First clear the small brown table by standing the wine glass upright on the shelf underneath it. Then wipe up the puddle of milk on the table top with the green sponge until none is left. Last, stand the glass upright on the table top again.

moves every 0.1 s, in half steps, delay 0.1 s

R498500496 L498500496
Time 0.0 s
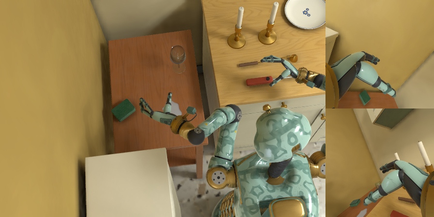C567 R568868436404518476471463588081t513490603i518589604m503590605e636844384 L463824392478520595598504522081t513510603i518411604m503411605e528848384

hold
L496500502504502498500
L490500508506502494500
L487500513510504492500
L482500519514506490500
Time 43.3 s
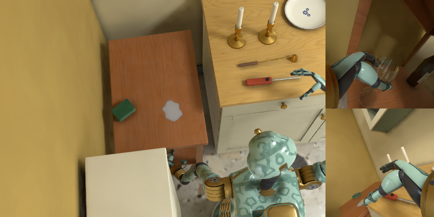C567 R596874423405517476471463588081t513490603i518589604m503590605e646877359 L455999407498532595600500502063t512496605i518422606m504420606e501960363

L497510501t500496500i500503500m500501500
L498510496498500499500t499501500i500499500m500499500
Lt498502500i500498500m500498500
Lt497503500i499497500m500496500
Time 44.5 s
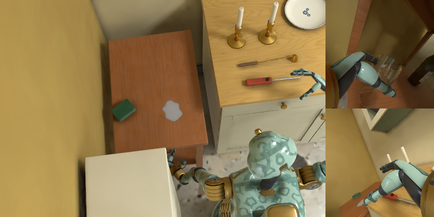C567 R596874423404517476471463588081t513490603i518589604m503590605e646877359 L455999407498532595600500502081t513511603i518411604m504411606e499963357

hold
hold
L503498488500496500500
L508496474499490502500
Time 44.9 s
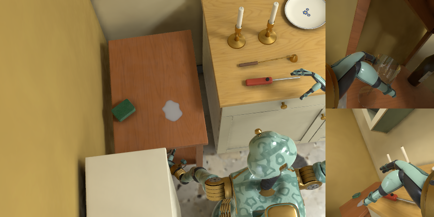C567 R596874423404517476471463588081t513490603i518589604m503590605e646877359 L455999407498532595600500503081t513511603i518411604m504410606e499963358

L519490457499482504500
L530480441502476508500e544486534
L541464431501474517500
L549450429499474523500
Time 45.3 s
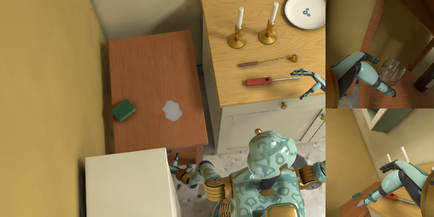C567 R596874423404517476471463588081t513490603i518589604m503590605e646877359 L458999398485532593599503515081t513511603i518411604m504410606e505960364

L552442436498476528500
L553438446498478532500
L553434453497480534500
L551430459497482534500i500499500
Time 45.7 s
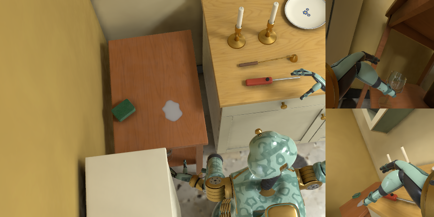C567 R597874423404517476471463588081t513490603i518589604m503590605e646877359 L470999383459528587590526534081t513511603i518411604m504410606e516955371

L548420464496480531500
L545412465496476528500e534460528
L537404467497472522500
L526398472500470514500
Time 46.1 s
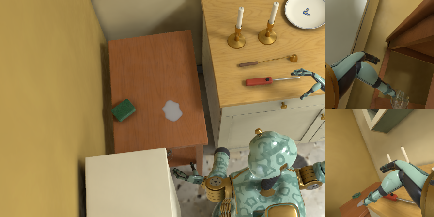C567 R597874423404517476471463588081t513490603i518589604m503590605e646877359 L480988374441521578576546546081t513511603i518412605m504410606e524949376

L515398477500466507500
L509398479502462501500
L501398484503462495500
L496400488504462493500
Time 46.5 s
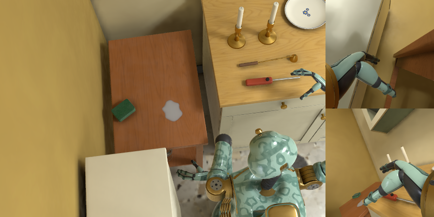C567 R597874423404517476471463588081t513490603i518589604m503590605e646877359 L483965369422520559561548563081t513511603i518412605m504410606e525930385

L491400492506462492500
L484400494504464491500e466352487
L477398499504466493500e479346460
L469402503503468495500e490356436
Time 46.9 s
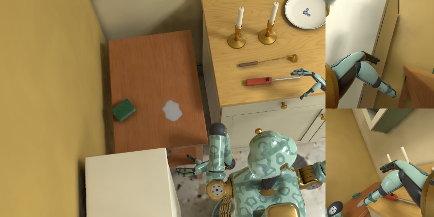C567 R596874423404517476471463588081t513490603i518589604m503590605e646877359 L480942367411526537545543578081t513511603i518412605m504410606e518900387

L459422511502480501500e499398440
L448444521498494506500e496444459
L437464537496510507500
L428478551492524504500
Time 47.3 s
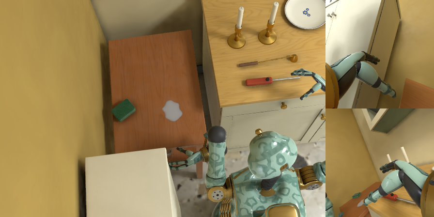C567 R597874423404517476471463588081t513490603i518589604m503590605e646877359 L470926371407525527536544583081t513511603i518412605m504410606e515877375

L429486556490532501500
L435490555491536496500
L439494553490538493500
L442496551488538492500
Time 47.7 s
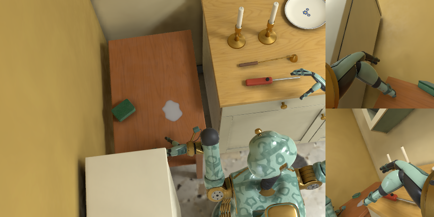C567 R596874423404517476471463588081t513490603i518589604m503590605e646877359 L457924383414528543551549571081t513511603i518412605m504410606e508873371

L446496548486536493500
L450496546481532492500
L457498543477530492500
L462498539474528492500
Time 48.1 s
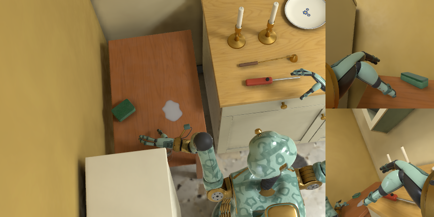C567 R597874423404517476471463588081t513490603i518589604m503590605e646877359 L445923396432540561572553546081t513511603i518412605m504410606e502870366

L467494536473526494500
L469494532472524496500
L470494531469522496500
L473494530468522498500
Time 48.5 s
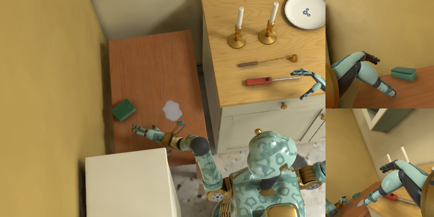C567 R596874423404517476471463588081t513490603i518589604m503590605e646877359 L439923403444554562580556523081t513511603i518412605m504410606e499867360

L474492528468522498500
L474492528467520500500
L477494528467518500500
L480494527467518500500
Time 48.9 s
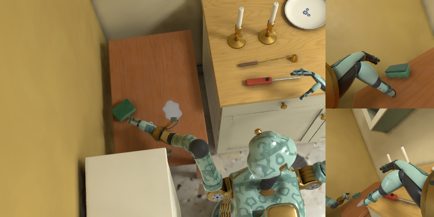C567 R596874423404517476471463588081t513490603i518589604m503590605e646877359 L434922410455572553582557492081t513511603i518412605m504410606e498866358

L481494526467518500500
L482494524467516500500
L482494524466516501500
L483494525466516501500
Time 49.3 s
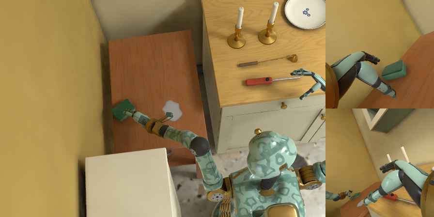C567 R596874423404517476471463588081t513490603i518589604m503590605e646877359 L430921416461584538579552467081t513511603i518412605m504410606e499867360

L485492523466516501500
L486494522467516502500
L486494522467516502500
L486496522466516501500
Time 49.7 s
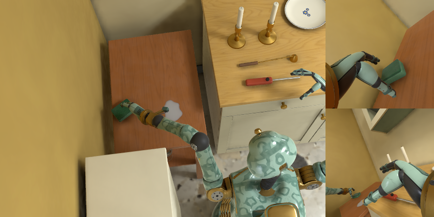C567 R596874423404517476471463588081t513490603i518589604m503590605e646877359 L426920421463591519573541445081t513511603i518412605m504410606e499871366

L487496523466514501500
L487496523467514502500
L490496519472514503500
L490496515474512502500
